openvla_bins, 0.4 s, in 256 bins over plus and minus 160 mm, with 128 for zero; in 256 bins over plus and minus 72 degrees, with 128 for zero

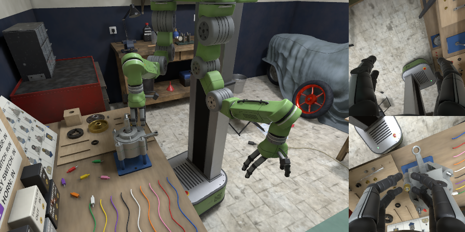R -153 26 881, 1 85 52, 7 52 -85, 16, tips 18 -16 147, 18 16 146, -18 18 147, -18 -18 147. L 345 208 756, 1 85 52, -100 2 -2, 126, tips 18 74 147, 18 -74 147, -18 -74 147, -18 74 147. Base. Camera 645, -1 -85 -52

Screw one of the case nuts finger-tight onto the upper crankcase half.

123 123 136 127 60 86 33 128 128 128 128 128 128 128 127 129 128 128 128 128 128 128 128 128 128 255 128 128 128 128 128 128 128 128 128 128 128 128 128 128 128
